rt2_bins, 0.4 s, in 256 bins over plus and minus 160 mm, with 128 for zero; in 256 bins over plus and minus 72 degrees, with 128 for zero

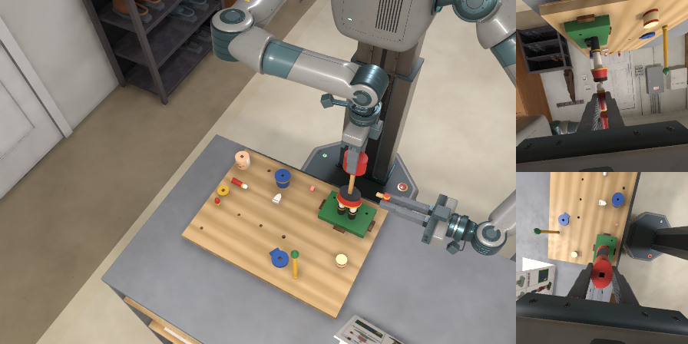R 517 133 1154, 1 1 -100, -100 -4 -1, 42. L 516 233 1036, 1 -100 -8, 100 1 1, 17. Base. Camera 1194 330 2101, -46 -34 -82, -51 86 -7

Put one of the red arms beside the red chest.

0 127 129 103 128 128 128 191 128 128 128 128 128 128 254 128 128 128
